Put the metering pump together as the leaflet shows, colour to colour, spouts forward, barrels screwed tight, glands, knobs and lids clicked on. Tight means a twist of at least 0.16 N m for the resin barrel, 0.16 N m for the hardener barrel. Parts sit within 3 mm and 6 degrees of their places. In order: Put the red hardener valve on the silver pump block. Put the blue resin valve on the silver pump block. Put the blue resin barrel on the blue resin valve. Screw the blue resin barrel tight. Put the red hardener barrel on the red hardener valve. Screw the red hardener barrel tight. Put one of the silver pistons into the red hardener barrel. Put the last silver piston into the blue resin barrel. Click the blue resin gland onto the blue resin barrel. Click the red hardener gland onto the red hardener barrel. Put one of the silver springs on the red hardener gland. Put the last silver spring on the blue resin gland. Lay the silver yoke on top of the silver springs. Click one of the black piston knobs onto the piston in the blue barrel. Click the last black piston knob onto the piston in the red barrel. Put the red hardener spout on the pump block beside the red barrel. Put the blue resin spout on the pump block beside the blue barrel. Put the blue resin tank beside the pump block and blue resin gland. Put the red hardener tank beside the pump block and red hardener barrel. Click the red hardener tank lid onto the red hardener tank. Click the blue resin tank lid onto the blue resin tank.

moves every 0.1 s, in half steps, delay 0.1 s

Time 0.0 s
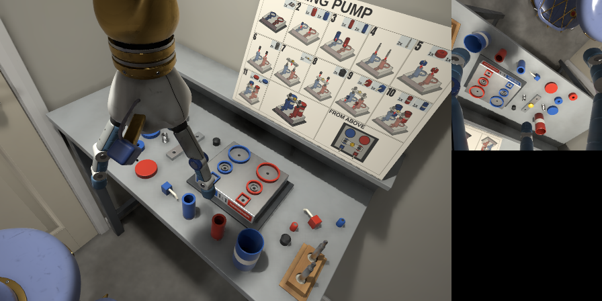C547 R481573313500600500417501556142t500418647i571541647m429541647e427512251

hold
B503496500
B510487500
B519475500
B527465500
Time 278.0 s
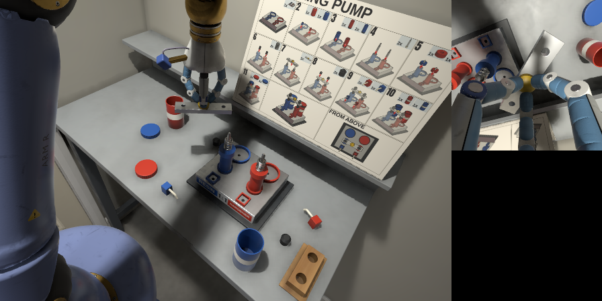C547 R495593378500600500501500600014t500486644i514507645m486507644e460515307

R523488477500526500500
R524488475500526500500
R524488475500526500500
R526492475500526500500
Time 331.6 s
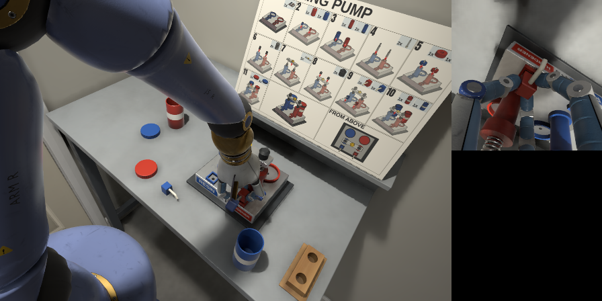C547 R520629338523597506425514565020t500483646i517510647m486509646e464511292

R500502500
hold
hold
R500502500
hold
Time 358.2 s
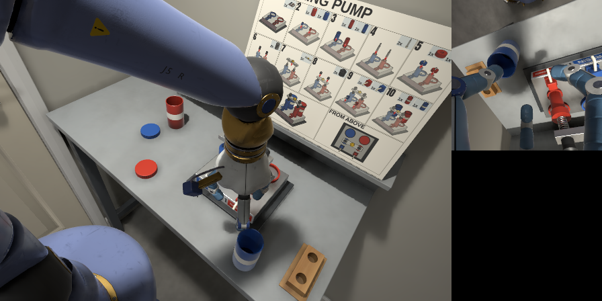C547 R514607316505600499502501600067t500459647i536521647m464521647e447507283

R525520469501528508500e568506435
R520526475499522504500
R515526482500514502500
R510524487
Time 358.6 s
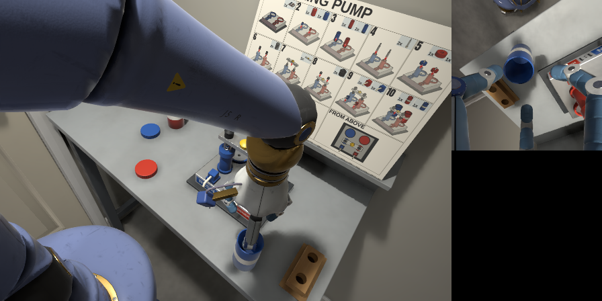C547 R519611309500600499522501598067t500459647i536521647m464521647e460508271

R508522489
R505514495
R503508496
R502504498
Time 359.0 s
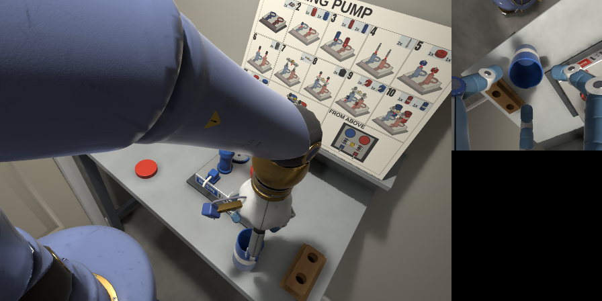C547 R521616307499600500524501597067t500459647i536521647m464521647e465510268

hold
hold
hold
R498502500
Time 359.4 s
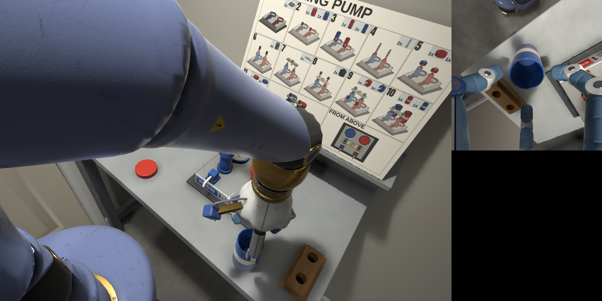C547 R521616307500600499524501597067t500459647i536521647m464521647e465510268

R498506500
R498510500
R498510500
R498510502
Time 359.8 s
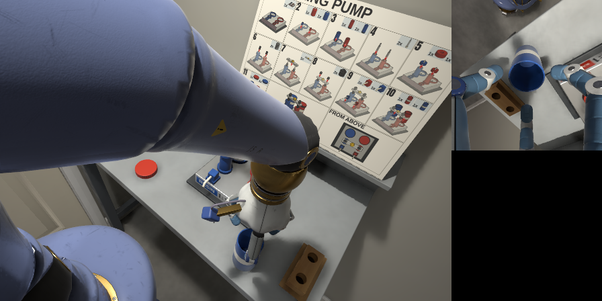C547 R521618307500600499524501597067t500459647i536521647m464521647e466510267

R498510502
R500510500e509504491
R500510500
R500512500
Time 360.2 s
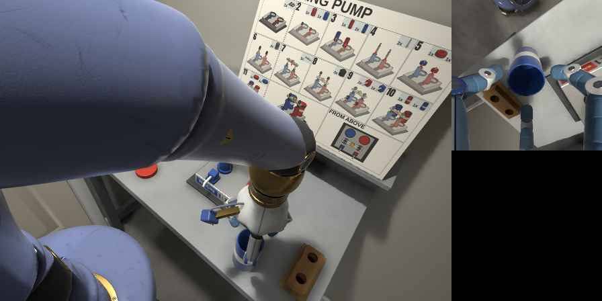C547 R521620307500600499524501597067t500459647i536521647m464521647e468511267

R500512500
R500512500
R498510500
R500510500
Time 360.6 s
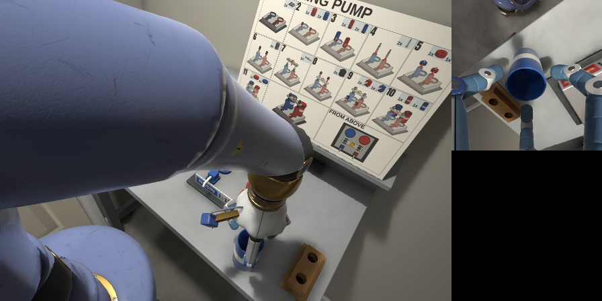C547 R521623307499600499524501597067t500459647i536521647m464521647e470512266

R500512500
R500512500
R500510500
R500508498
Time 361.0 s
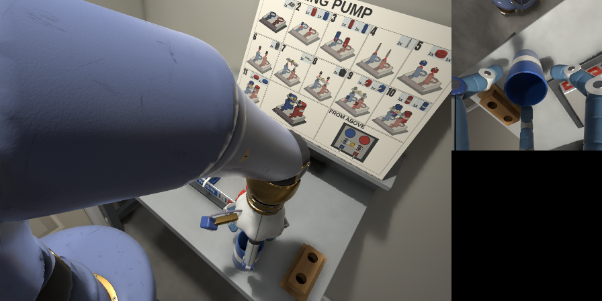C547 R521625307499600499524501597067t500459647i536521647m464521647e472512265

R502506498
R500504500
hold
hold
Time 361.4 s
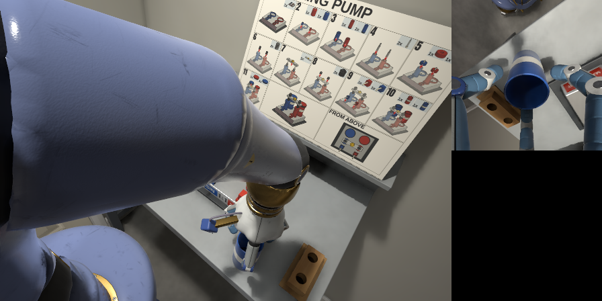C547 R521627307499600499524501597067t500459647i536521647m464521647e473513265

hold
Rt500505500i496498500m504498500
Ri496497500
Rt500505500i496497500m504497500
Rt500506500i496497500m504497500
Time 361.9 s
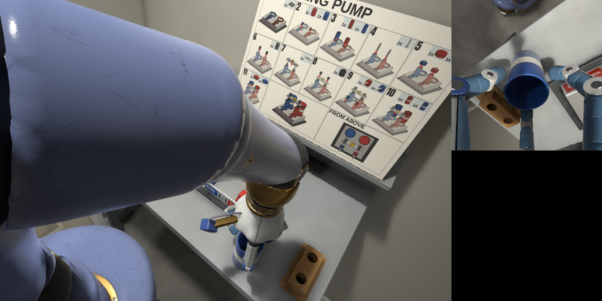C547 R521627307500600499524501597060t500463647i533519647m467519647e473513265

Rt500506500i495498500m504497500
Rt500506500i495498500m505498500
Rt500506500i495498500m505498500
Rt500505498i494496498m506497498
